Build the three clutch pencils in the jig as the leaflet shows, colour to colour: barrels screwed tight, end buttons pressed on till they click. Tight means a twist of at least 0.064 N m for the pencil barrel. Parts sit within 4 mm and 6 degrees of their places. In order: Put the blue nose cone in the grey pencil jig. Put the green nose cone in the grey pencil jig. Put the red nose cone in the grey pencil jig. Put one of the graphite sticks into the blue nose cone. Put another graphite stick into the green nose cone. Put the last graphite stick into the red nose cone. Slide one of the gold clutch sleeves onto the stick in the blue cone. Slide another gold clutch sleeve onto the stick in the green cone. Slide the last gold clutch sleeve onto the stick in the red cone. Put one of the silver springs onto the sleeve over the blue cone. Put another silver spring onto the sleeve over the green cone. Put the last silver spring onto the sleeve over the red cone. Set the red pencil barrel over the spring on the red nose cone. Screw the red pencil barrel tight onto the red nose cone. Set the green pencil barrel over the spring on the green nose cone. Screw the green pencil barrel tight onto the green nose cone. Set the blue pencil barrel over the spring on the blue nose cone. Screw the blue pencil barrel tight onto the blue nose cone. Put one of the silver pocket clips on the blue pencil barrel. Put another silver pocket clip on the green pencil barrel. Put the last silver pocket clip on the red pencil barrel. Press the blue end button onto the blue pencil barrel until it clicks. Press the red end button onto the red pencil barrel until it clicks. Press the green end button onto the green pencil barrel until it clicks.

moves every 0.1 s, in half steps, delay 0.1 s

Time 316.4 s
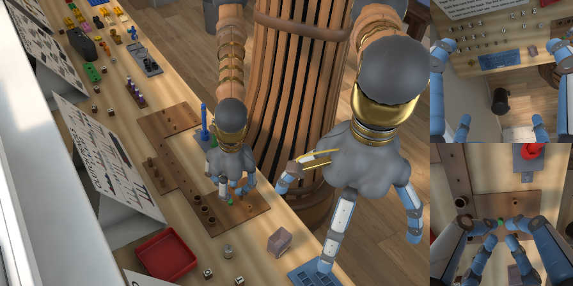C546 R511737434500600502594500465025t500478679i523500679m500523678r477500679e513639535 L555644351500600499411500546195t500610679i610500679m500390679r390500679e585604448

R501510502
hold
hold
hold
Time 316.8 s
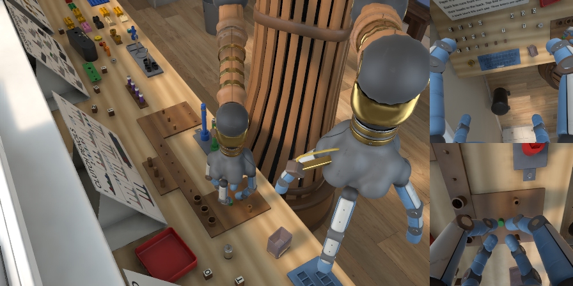C546 R511739434500600501593501464025t500478679i523500679m500523678r477500679e513638534 L555644351500600499411500546195t500610679i610500679m500390679r390500679e585604448

R498512501
R498526501
R498530501
R498530501
